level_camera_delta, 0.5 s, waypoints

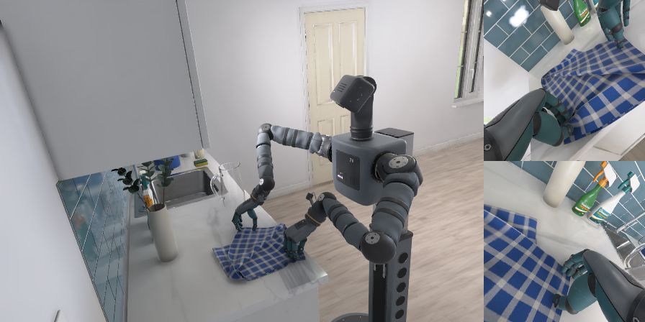R -65 659 1054, -1 100 -1, -98 0 18, 45, tips 15 16 124, 21 75 125, 4 76 125, -12 76 121, -28 77 109. L 103 654 854, -9 100 -2, 98 10 17, 9, tips 15 -32 124, 21 -55 125, 4 -55 125, -13 -49 121, -27 -51 109. Camera 673, -4 32 95, 99 13 0

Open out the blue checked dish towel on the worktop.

R501504501500500500477t500506500i500492500m500493500r500491500l500491500 L500501500500500500499t500499500i500500500m500500500r500500500l500500500
